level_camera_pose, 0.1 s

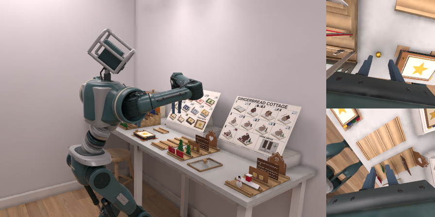R 91 343 1610, 0 100 0, 94 0 34, 28. L -178 516 1930, 0 100 0, 53 0 -85, 45. Base. Camera 574, 1 20 98, 100 -3 0
R523586653500600500594500534028 L456629732500600500553500415045 B500500500

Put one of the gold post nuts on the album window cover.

L455632734500600500553500415041
